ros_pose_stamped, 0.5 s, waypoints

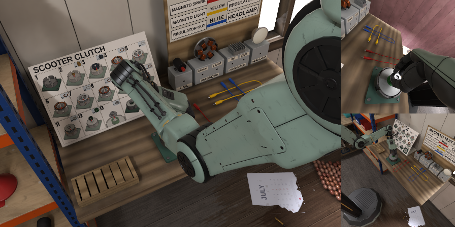R 569 -168 108, 1 -1 -100, -59 -81 0, 21, tips 21 36 148, 31 73 149, 8 79 150, -13 51 67. Camera 29 248 856, 56 -41 -72, -64 -76 -6
pose: {position: {x: 0.5695, y: -0.1680, z: 0.1077}, orientation: {x: 0.951, y: -0.309, z: 0.005, w: 0.002}}
gripper: {position: 0.0206}
thumb: {thumb_x: 0.0210, thumb_y: 0.0361, thumb_z: 0.1476}
index: {index_x: 0.0308, index_y: 0.0728, index_z: 0.1494}
middle: {middle_x: 0.0077, middle_y: 0.0788, middle_z: 0.1498}
ring: {ring_x: -0.0134, ring_y: 0.0512, ring_z: 0.0671}

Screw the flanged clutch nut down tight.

pose: {position: {x: 0.5682, y: -0.1679, z: 0.1058}, orientation: {x: 0.914, y: -0.405, z: -0.001, w: 0.003}}
gripper: {position: 0.0353}
thumb: {thumb_x: 0.0193, thumb_y: 0.0282, thumb_z: 0.1487}
index: {index_x: 0.0304, index_y: 0.0844, index_z: 0.1502}
middle: {middle_x: 0.0078, middle_y: 0.0839, middle_z: 0.1495}
ring: {ring_x: -0.0134, ring_y: 0.0500, ring_z: 0.0781}
